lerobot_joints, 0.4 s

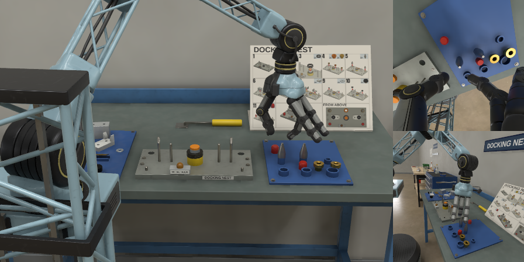R joints 15 44 -43 91 31 61 47, 567 -495 113, -6 2 -100, -40 -92 1, 39, tips 0 -33 176, 30 121 160, 0 30 178, -30 121 160. Torso joints 478. Base. Camera -911 -462 750, 91 13 -40, 14 -99 -1
{"j1.pos": 15.3, "j2.pos": 43.9, "j3.pos": -43.0, "j4.pos": 91.1, "j5.pos": 30.6, "j6.pos": 60.7, "j7.pos": 47.0, "grip.pos": 26, "thumb_x.pos": 0.0, "thumb_y.pos": -32.5, "thumb_z.pos": 176.3, "index_x.pos": 30.3, "index_y.pos": 121.2, "index_z.pos": 160.1, "middle_x.pos": 0.0, "middle_y.pos": 30.3, "middle_z.pos": 178.2, "ring_x.pos": -30.3, "ring_y.pos": 121.5, "ring_z.pos": 159.9, "t1.pos": 478.2, "forward.pos": 0.0, "left.pos": 0.0, "turn_left.pos": 0.0}

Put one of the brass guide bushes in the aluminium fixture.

{"j1.pos": 24.2, "j2.pos": 51.4, "j3.pos": -43.8, "j4.pos": 78.4, "j5.pos": 32.8, "j6.pos": 67.0, "j7.pos": 53.8, "grip.pos": 26, "thumb_x.pos": 0.0, "thumb_y.pos": -32.4, "thumb_z.pos": 176.3, "index_x.pos": 30.3, "index_y.pos": 125.6, "index_z.pos": 155.8, "middle_x.pos": 0.0, "middle_y.pos": 31.0, "middle_z.pos": 178.0, "ring_x.pos": -30.3, "ring_y.pos": 125.8, "ring_z.pos": 155.6, "t1.pos": 478.2, "forward.pos": -0.2, "left.pos": 0.0, "turn_left.pos": 0.0}
